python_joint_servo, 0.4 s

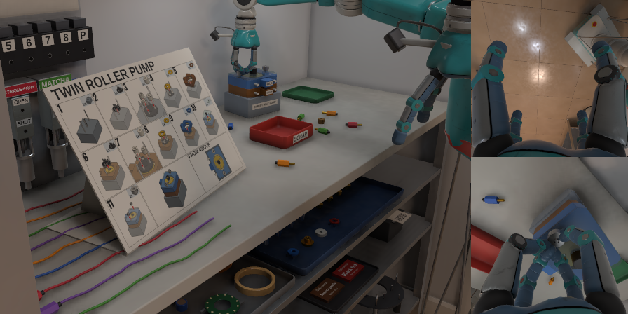R joints 91 79 -108 43 120 -83 125, 483 -657 130, 1 0 -100, -84 -54 -1, 0, tips 0 -6 117, 21 0 122, 0 3 116, 2 0 112. L joints 88 69 -50 105 -72 112 -30, 419 282 265, 0 0 -100, 0 -100 0, 126, tips 0 73 123, 73 0 123, 0 -73 123, -73 0 123. Torso joints 408. Base. Camera 808 845 484, -18 -91 -37, -98 19 1
right.servo_j([1.596, 1.378, -1.878, 0.755, 2.091, -1.454, 2.188])
right.gripper.move(0.000)
right.move_thumb(0.000, -0.006, 0.117)
right.move_index(0.021, 0.000, 0.122)
right.move_middle(0.000, 0.003, 0.116)
right.move_ring(0.002, 0.000, 0.112)
left.servo_j([1.530, 1.205, -0.866, 1.826, -1.253, 1.952, -0.520])
left.gripper.move(0.126)
left.move_thumb(0.000, 0.073, 0.123)
left.move_index(0.073, 0.000, 0.123)
left.move_middle(0.000, -0.073, 0.123)
left.move_ring(-0.073, 0.000, 0.123)
torso.move(0.408)
base.move(0.000, 0.000, 0.000)

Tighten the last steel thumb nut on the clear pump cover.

right.servo_j([1.593, 1.382, -1.884, 0.748, 2.084, -1.459, 2.199])
right.gripper.move(0.028)
right.move_thumb(0.000, -0.024, 0.123)
right.move_index(0.024, 0.000, 0.124)
right.move_middle(0.000, 0.024, 0.124)
right.move_ring(-0.024, 0.000, 0.123)
left.servo_j([1.532, 1.206, -0.865, 1.830, -1.251, 1.953, -0.516])
